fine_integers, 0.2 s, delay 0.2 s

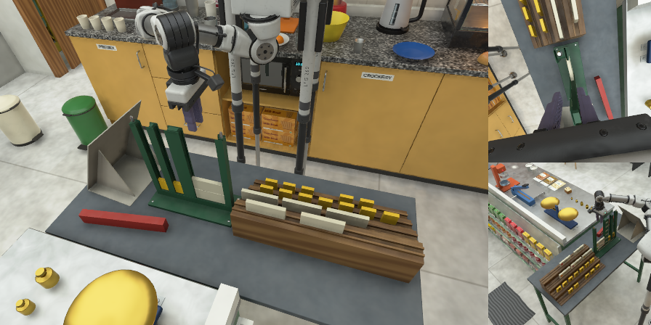R 708 -29 353, 0 0 -100, 100 0 0, 26. Base. Camera 1222 302 803, -65 -27 -71, -32 95 -6
70832,-2872,35277,22208,22218,-8,2584,0,0,0

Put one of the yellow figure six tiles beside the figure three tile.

70798,-1269,35976,22220,22215,2,2584,0,0,0
